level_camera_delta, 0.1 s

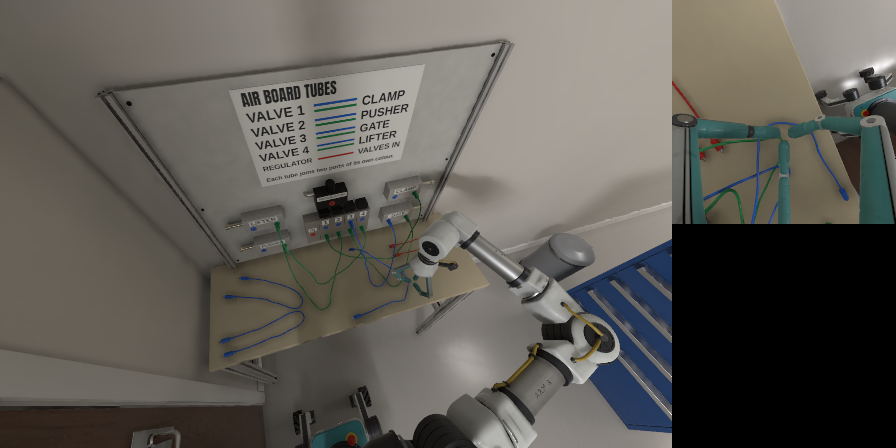R 264 825 342, 1 100 0, -65 0 -76, 12, tips 0 -12 167, 11 6 167, -11 6 167. Base. Head -16 53. Camera 864, 0 80 59, 100 0 0

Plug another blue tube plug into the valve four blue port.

R499502500500501501501t500500500i500500500m500500500 B500500500 E500500
